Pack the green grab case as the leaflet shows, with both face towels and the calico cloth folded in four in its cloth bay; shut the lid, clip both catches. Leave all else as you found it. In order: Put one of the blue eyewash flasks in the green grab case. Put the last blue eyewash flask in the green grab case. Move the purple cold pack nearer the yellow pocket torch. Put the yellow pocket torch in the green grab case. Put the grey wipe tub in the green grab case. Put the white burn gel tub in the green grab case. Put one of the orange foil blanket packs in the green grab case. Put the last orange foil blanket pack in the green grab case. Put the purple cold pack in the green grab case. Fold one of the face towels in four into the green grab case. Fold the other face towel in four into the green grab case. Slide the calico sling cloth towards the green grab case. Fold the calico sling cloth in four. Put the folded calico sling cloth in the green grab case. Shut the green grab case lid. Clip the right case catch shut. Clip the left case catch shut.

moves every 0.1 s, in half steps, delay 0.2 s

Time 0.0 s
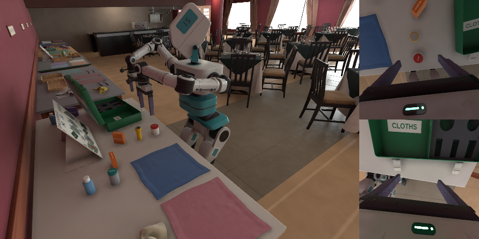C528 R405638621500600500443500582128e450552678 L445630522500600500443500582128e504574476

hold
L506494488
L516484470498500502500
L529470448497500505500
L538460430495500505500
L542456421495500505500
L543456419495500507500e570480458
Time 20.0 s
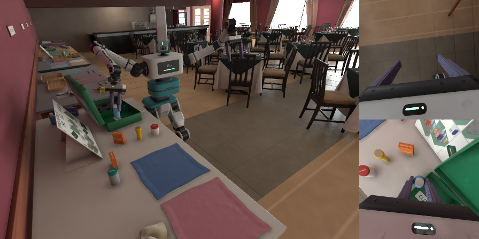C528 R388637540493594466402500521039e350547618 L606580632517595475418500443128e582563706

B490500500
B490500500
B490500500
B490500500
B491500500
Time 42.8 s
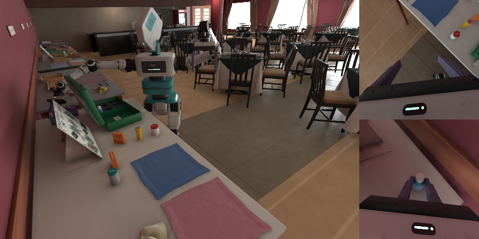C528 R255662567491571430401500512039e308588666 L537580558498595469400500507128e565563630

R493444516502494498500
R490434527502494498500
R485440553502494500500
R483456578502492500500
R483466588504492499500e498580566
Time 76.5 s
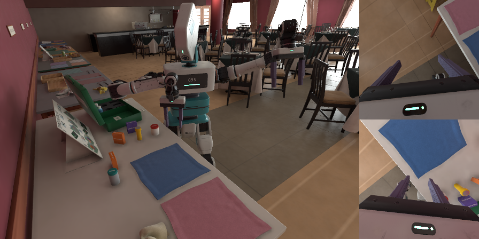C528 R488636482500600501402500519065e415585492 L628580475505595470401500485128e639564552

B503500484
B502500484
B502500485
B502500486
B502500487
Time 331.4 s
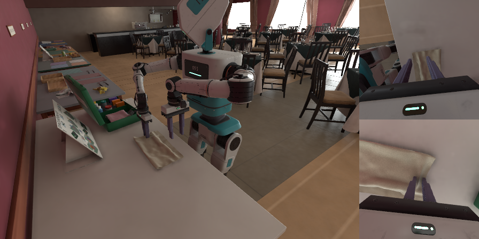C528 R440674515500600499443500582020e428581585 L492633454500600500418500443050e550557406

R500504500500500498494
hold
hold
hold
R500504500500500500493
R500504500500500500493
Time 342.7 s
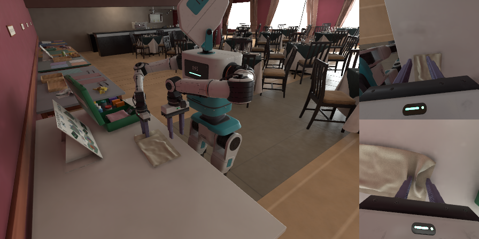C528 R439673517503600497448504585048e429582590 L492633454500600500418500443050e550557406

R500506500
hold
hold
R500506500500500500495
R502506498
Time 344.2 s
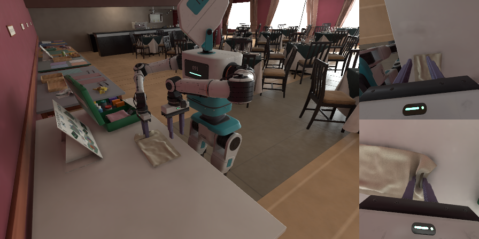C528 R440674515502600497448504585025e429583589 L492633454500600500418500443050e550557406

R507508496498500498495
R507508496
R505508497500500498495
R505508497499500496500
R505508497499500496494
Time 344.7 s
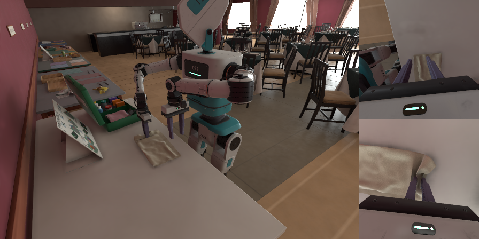C528 R441674514502600495448505585011e429583588 L492633454500600500418500443050e550557406

R507508494498500498494
R507506494
hold
R504508499
hold
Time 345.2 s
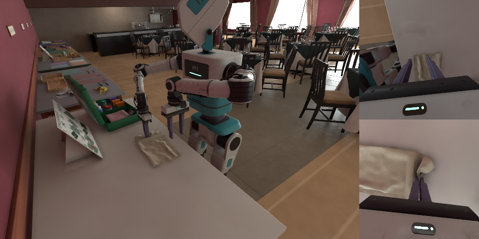C528 R442674513503600494448506585004e429583587 L492633454500600500418500443050e550557406

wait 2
R501502504502498500500
R499494506
R495484507502498500500
R492476508502498502500
R490476508504498501500
R490474508504498501500
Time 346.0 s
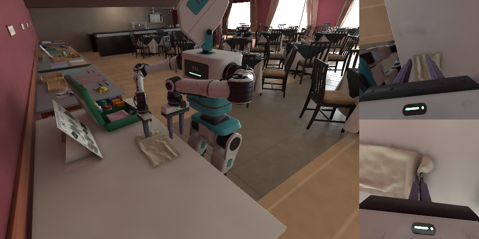C528 R441672513503600496447505585004e429582587 L492633453500600500418500443050e550557406

R490474508505498503500
R492476508
R494480508502498502500
R495488505
R497494503502498500500
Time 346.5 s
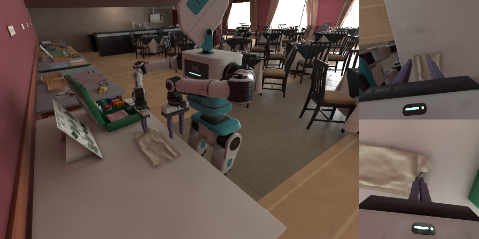C528 R439665516501600499445501584004e428579589 L492633453500600500418500443050e550557406

hold
hold
hold
R493490506
R485478514
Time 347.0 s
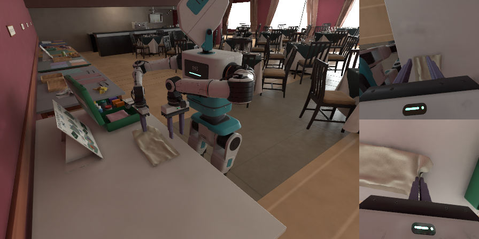C528 R438663517501600500444501583004e428578589 L492633453500600500418500443050e550557406

R478464519500498502500
R472456523
R469452525500498500500
R471454527500496500500
R471454527
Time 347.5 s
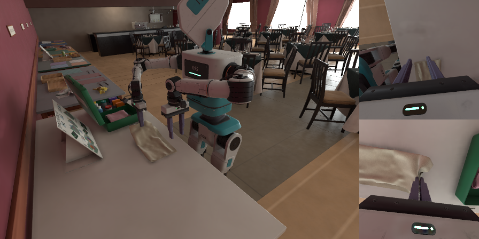C528 R432655521500600500443500582004e429575594 L492633454500600500418500443050e550557406

R469454527500498502500
R465456528500498500500e507476529
R462462531500496500500
R460468532
R458472532502498500500
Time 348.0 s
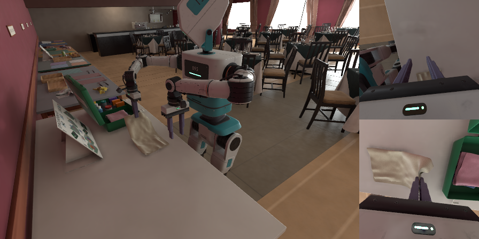C528 R424642529500600499441500581004e431569603 L492633454500600500418500443050e550557406

R452476533502498500500
R452480533500496502500
R453484535
R451484536500498500500
R451484536500498500500
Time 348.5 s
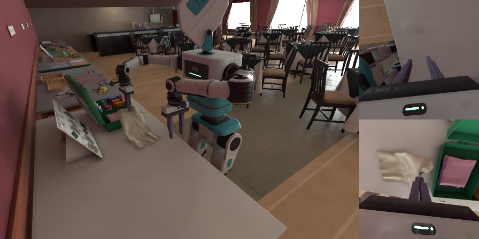C528 R412636538500600500439500579004e434567610 L492633453500600500418500443050e550557406

R453484535500496502500
R453484535
R453486535502498500500e503492505
R455488537e503490505
R459492538
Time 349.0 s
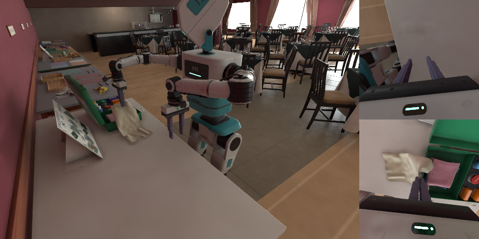C528 R398631548500600499437500577004e436566614 L492633454500600500418500443050e550557406

R462494541500498502500
R462494541
R464496541
R466498540 L500500500
R466498542
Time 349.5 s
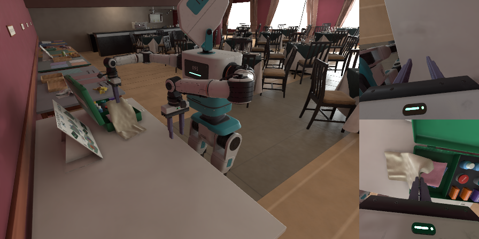C528 R387629559500600500436500577004e437565616 L492633454500600500418500443050e550557406

R466498542
R468498542
R468500540
R466500540
R468498540
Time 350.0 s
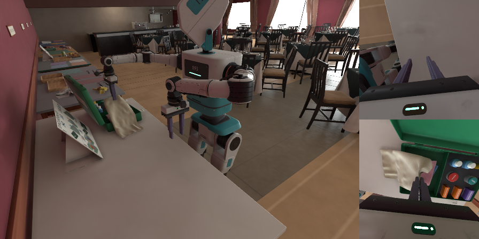C528 R378628571500600500436500577004e438566617 L492633454500600500418500443050e550557406

R474498532
R482498520
R490498510
hold
hold
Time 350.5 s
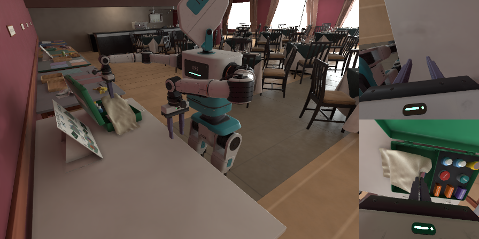C528 R372628579500600500436500577004e437566616 L492633454500600500418500443050e550557406

hold
hold
hold
hold
hold
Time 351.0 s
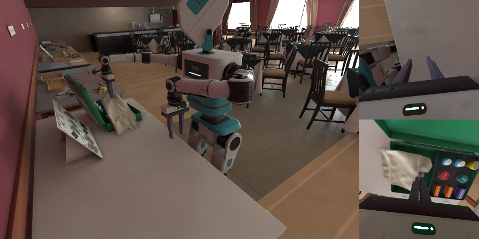C528 R371628579499600500436500577004e437566616 L492633454500600500418500443050e550557406

R497496507
R491490514
R486484522
R483480526e496484493
R482480529e494486491
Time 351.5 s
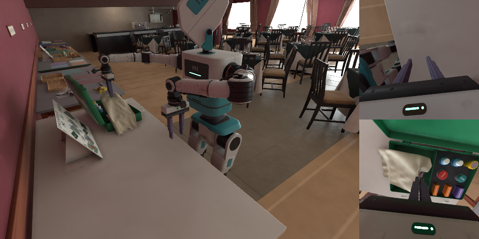C528 R370627581499600500436500577004e437566616 L492633454500600500418500443050e550557406

R482478529
R482480531
R482480529
R482480529
R482480529
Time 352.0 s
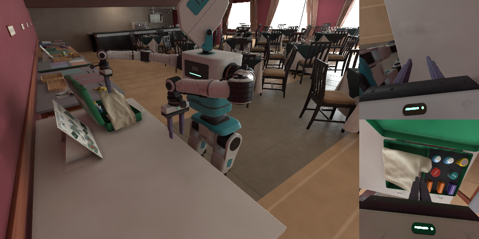C528 R365621589500600500436500577004e436563614 L492633454500600500418500443050e550557406

R486484522
R491488516
hold
hold
hold
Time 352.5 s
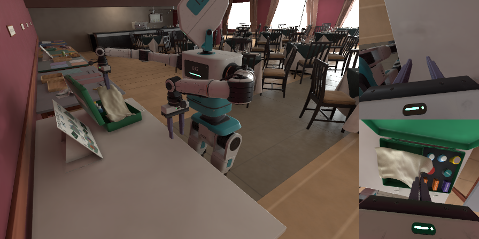C528 R362617595500600500436500577004e435561611 L492633454500600500418500443050e550557406

hold
hold
hold
hold
hold
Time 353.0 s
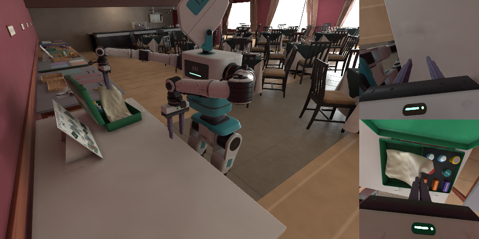C528 R362617595499600500436500577004e435561611 L492633454500600500418500443050e550557406

hold
hold
hold
hold
hold
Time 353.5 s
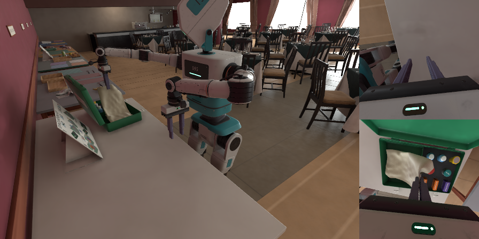C528 R362617595499600500436500577004e435561611 L492633454500600500418500443050e550557406

R502512498
R505526493
R506538488500500498500
R507546484
R511548483
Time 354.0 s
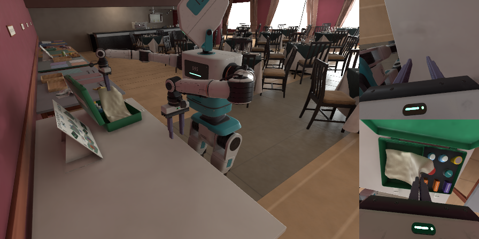C528 R362621594500600500436500577004e435562612 L492633454500600500418500443050e550557406

R513546483502500502500
R516540478505500503500
R521534473505500505500
R524526468505500505500
R526522468508500506500e509500512
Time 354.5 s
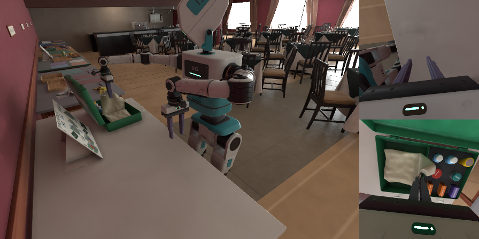C528 R366633589499600503436497577004e436567614 L492633454500600500418500443050e550557406

R526522468508500506500e508498510
R526522468508500506500e504500507
R522524472508500506500
R521526475508500506500
R521528475508500506500
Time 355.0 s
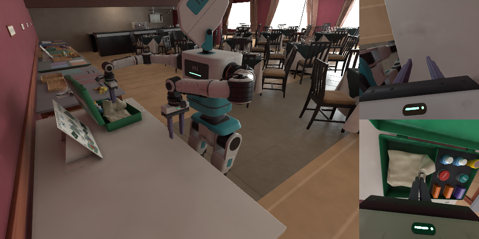C528 R373639580492599510437487576004e438567618 L492633454500600500418500443050e550557406

R519528475508500506500
R518530478508500506500
R518532480508500506500
R514532482508498506500
R510534488508498506500
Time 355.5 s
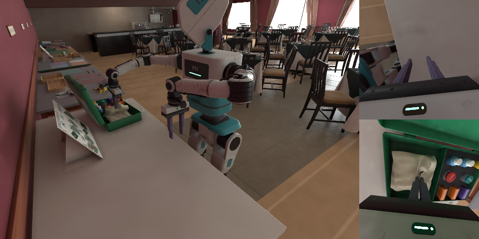C528 R378647573486597518438477575004e437569617 L492633454500600500418500443050e550557406

R508536490508500506500
R508534490508500506500
R508528492507500505500
R505520495505500503500
hold
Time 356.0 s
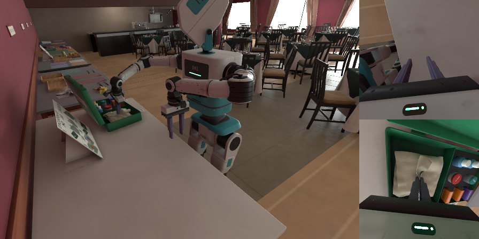C528 R381657570480595525439468573004e436572613 L492633454500600500418500443050e550557406

R500502500
hold
hold
R503500495500500502500
R506500492
R510500490
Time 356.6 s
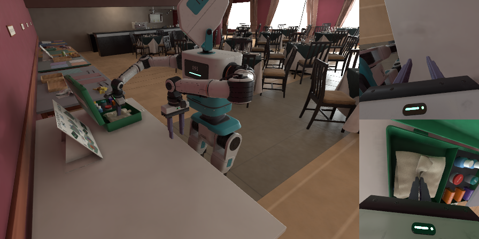C528 R381658570479594526440466572004e435573612 L492633454500600500418500443050e550557406

R511500487500500500507
R508500490
R503498495500500500517
hold
R502498498500500500509
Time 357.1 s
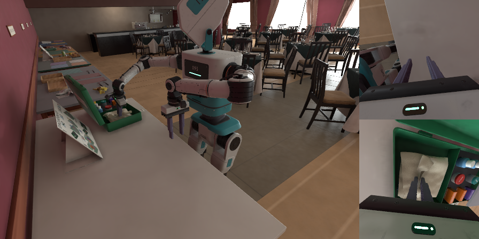C528 R383658567478594526440466572020e435573611 L492633454500600500418500443050e550557406

hold
R502496498498500500505
R500488500496500499500
R500478500495500495503
R500468502492500492500e505482513
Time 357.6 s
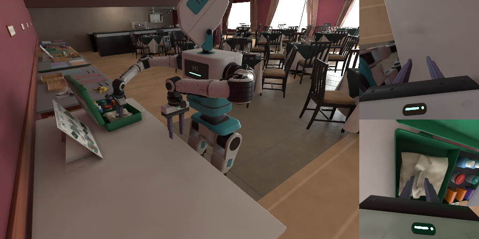C528 R384657566478594526440466573035e435573611 L492633454500600500418500443050e550557406

R498462502487500489500
R495460505485500487500
R490462512485500487500
R481470523485500487500
R474480530485500487500
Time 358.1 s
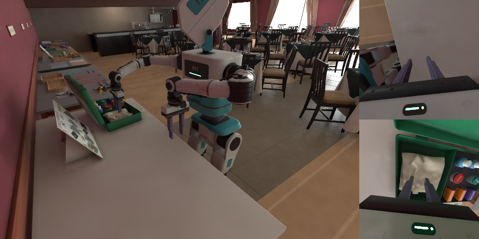C528 R383649567486598517438478575038e437570615 L492633454500600500418500443050e550557406

R469488536487500489500
R470492538488500490500
R476494530490500492500
R484496520495500495500
R492498508498500498500
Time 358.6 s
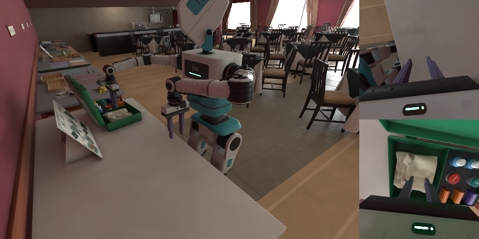C528 R376643576498600502436497577038e438569618 L492633454500600500418500443050e550557406

hold
hold
hold
R509508496500500500497
R519514492500500500490
R530522489
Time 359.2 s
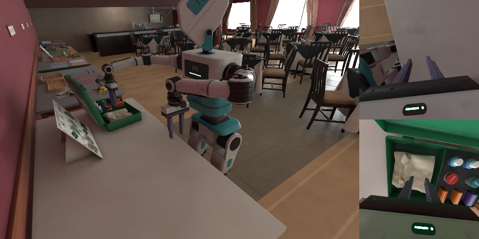C528 R374643578499600500436500577038e438569618 L492633454500600500418500443050e550557406

R538526485502500498483
R541530483
R541530483500500498495
R534532486
R524534488500500500500
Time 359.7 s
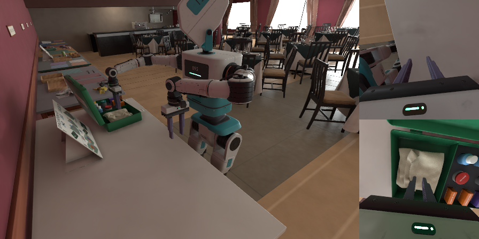C528 R382649574500600501436499577021e440571621 L492633454500600500418500443050e550557406

R513534493
R505534497
R502532498
R505528495e497502495
R510516490e497494497
